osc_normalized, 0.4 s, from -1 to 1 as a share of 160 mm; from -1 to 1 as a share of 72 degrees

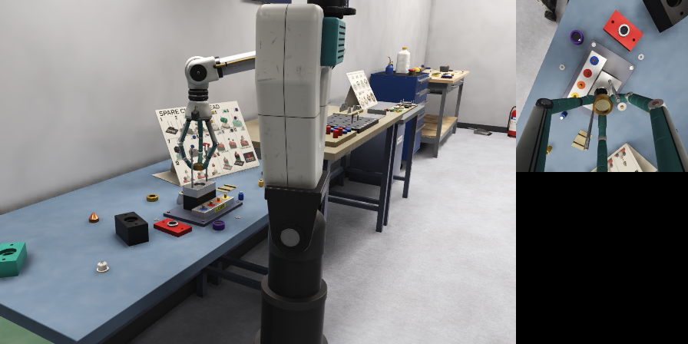R 407 -551 151, 0 0 -100, 97 -25 0, 30, tips 0 -20 199, 19 11 199, -19 12 199. Base. Camera -113 733 548, 24 -93 -29, -97 -26 3

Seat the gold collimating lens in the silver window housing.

[0.001, 0.000, -0.116, 0.000, 0.000, 0.000, 0.82, 0.000, 0.000, 0.000, -0.008, 0.008, -0.004, 0.000, 0.000, 0.000, 0.000, 0.000, 0.000]
